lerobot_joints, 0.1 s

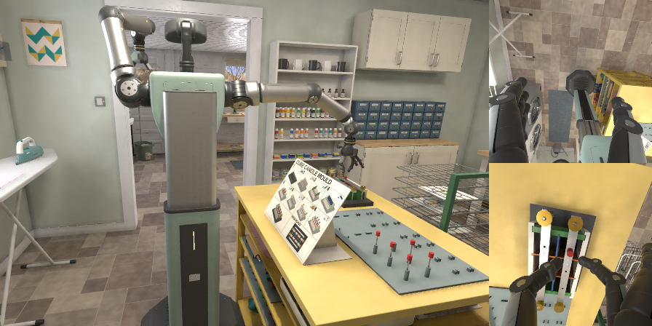R joints 55 102 -105 48 -50 37 126, 92 -870 981, 3 -2 -100, 22 -97 3, 24, tips 0 -22 145, 23 102 129, 0 20 147, -23 102 129. L joints 159 16 -144 84 -83 65 -141, 505 224 1437, 0 0 -100, 0 -100 0, 126, tips 0 76 145, 23 -74 147, 0 -74 147, -23 -74 147. Torso joints 864. Base. Camera -1281 77 1432, 93 -24 -26, -24 -97 3
{"right_j1.pos": 54.8, "right_j2.pos": 101.7, "right_j3.pos": -105.4, "right_j4.pos": 47.6, "right_j5.pos": -50.2, "right_j6.pos": 37.0, "right_j7.pos": 126.4, "right_grip.pos": 19, "right_thumb_x.pos": 0.0, "right_thumb_y.pos": -21.9, "right_thumb_z.pos": 144.9, "right_index_x.pos": 23.0, "right_index_y.pos": 102.2, "right_index_z.pos": 129.1, "right_middle_x.pos": 0.0, "right_middle_y.pos": 20.0, "right_middle_z.pos": 146.8, "right_ring_x.pos": -23.0, "right_ring_y.pos": 101.9, "right_ring_z.pos": 129.5, "left_j1.pos": 159.4, "left_j2.pos": 15.7, "left_j3.pos": -143.8, "left_j4.pos": 84.4, "left_j5.pos": -83.2, "left_j6.pos": 65.4, "left_j7.pos": -141.2, "left_grip.pos": 100, "left_thumb_x.pos": 0.0, "left_thumb_y.pos": 75.7, "left_thumb_z.pos": 144.9, "left_index_x.pos": 23.0, "left_index_y.pos": -74.1, "left_index_z.pos": 146.5, "left_middle_x.pos": 0.0, "left_middle_y.pos": -74.1, "left_middle_z.pos": 146.5, "left_ring_x.pos": -23.0, "left_ring_y.pos": -74.1, "left_ring_z.pos": 146.5, "t1.pos": 863.5, "forward.pos": 0.0, "left.pos": 0.0, "turn_left.pos": 0.0}

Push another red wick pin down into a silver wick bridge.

{"right_j1.pos": 53.9, "right_j2.pos": 101.6, "right_j3.pos": -103.7, "right_j4.pos": 46.8, "right_j5.pos": -51.7, "right_j6.pos": 37.4, "right_j7.pos": 125.2, "right_grip.pos": 19, "right_thumb_x.pos": 0.0, "right_thumb_y.pos": -22.5, "right_thumb_z.pos": 144.8, "right_index_x.pos": 23.0, "right_index_y.pos": 101.4, "right_index_z.pos": 129.8, "right_middle_x.pos": 0.0, "right_middle_y.pos": 20.1, "right_middle_z.pos": 146.7, "right_ring_x.pos": -23.0, "right_ring_y.pos": 102.4, "right_ring_z.pos": 129.0, "left_j1.pos": 159.3, "left_j2.pos": 15.6, "left_j3.pos": -143.9, "left_j4.pos": 84.3, "left_j5.pos": -83.2, "left_j6.pos": 65.5, "left_j7.pos": -141.2, "left_grip.pos": 100, "left_thumb_x.pos": 0.0, "left_thumb_y.pos": 75.7, "left_thumb_z.pos": 144.9, "left_index_x.pos": 23.0, "left_index_y.pos": -74.1, "left_index_z.pos": 146.5, "left_middle_x.pos": 0.0, "left_middle_y.pos": -74.1, "left_middle_z.pos": 146.5, "left_ring_x.pos": -23.0, "left_ring_y.pos": -74.1, "left_ring_z.pos": 146.5, "t1.pos": 863.5, "forward.pos": 0.0, "left.pos": 0.0, "turn_left.pos": 0.0}
